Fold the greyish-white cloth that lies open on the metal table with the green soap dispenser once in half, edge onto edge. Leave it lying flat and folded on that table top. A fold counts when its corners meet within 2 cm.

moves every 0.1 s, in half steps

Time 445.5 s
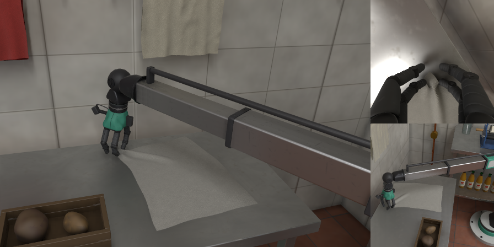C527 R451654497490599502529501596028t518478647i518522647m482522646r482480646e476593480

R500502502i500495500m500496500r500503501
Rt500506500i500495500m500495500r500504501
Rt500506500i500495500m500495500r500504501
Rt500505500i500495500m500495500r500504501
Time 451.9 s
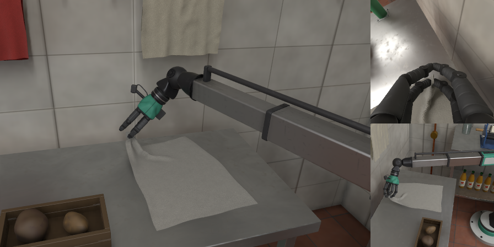C527 R462638502433573485501521598000t518497647i518506648m482505646r482491646e517593490

R553460528491478527500
R564462533497478525500
R574470536502478522500
R581478542506480517500
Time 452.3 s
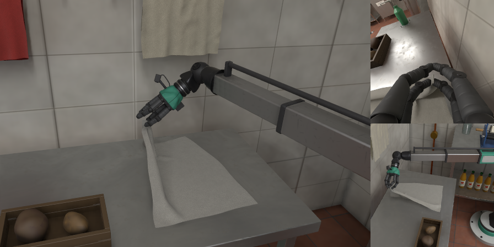C527 R477630509425560472481520596000t518497647i518506648m482505646r482491646e534593504

R585488543511482513500
R585498541517484508500
R585502539519486506500
R583502539519486506500
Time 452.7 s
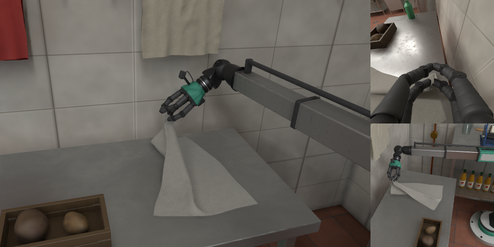C527 R495629519424559471468506595000t518497647i518506648m482505646r482491646e552593514

R566500533515488504500
R547500523508492503500
R523502512
R507502505502500500500
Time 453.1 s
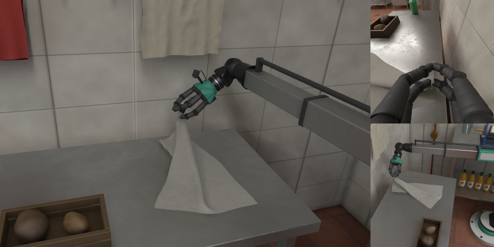C527 R504629523425559470464500593000t518497647i518506648m482505646r482491646e562593519

hold
R500500500
hold
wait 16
R485500494500498500500
